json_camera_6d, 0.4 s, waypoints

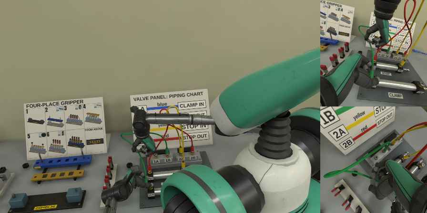R -98 210 1117, -50 76 42, 80 22 57, 0, tips 19 36 107, 22 52 108, 7 44 66, -9 39 58, -21 39 53. L -47 299 1006, 70 38 60, 42 46 -78, 14, tips 15 -26 125, 15 -67 125, 6 -43 74, -10 -40 66, -22 -39 60. Base. Camera 1673, -6 -89 -45
{"right": {"position": [-0.098, 0.210, 1.117], "rotation": [-0.337, -0.619, 0.709, 0.795, 0.216, 0.567], "gripper": 0.000, "thumb": [0.019, 0.036, 0.107], "index": [0.022, 0.052, 0.108], "middle": [0.007, 0.044, 0.066], "ring": [-0.009, 0.039, 0.058], "little": [-0.021, 0.039, 0.053]}, "left": {"position": [-0.047, 0.299, 1.006], "rotation": [0.573, -0.803, -0.163, 0.419, 0.459, -0.784], "gripper": 0.014, "thumb": [0.015, -0.026, 0.125], "index": [0.015, -0.067, 0.125], "middle": [0.006, -0.043, 0.074], "ring": [-0.010, -0.040, 0.066], "little": [-0.022, -0.039, 0.060]}, "base": [0.000, 0.000, 0.000]}

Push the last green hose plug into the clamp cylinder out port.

{"right": {"position": [-0.101, 0.207, 1.116], "rotation": [-0.345, -0.624, 0.702, 0.789, 0.212, 0.576], "gripper": 0.000, "thumb": [0.019, 0.045, 0.102], "index": [0.021, 0.045, 0.104], "middle": [0.007, 0.045, 0.062], "ring": [-0.010, 0.042, 0.056], "little": [-0.021, 0.040, 0.052]}, "left": {"position": [-0.053, 0.300, 1.003], "rotation": [0.574, -0.802, -0.164, 0.419, 0.459, -0.783], "gripper": 0.013, "thumb": [0.015, -0.027, 0.125], "index": [0.015, -0.066, 0.125], "middle": [0.006, -0.043, 0.074], "ring": [-0.010, -0.040, 0.066], "little": [-0.021, -0.040, 0.059]}, "base": [0.000, 0.000, 0.000]}
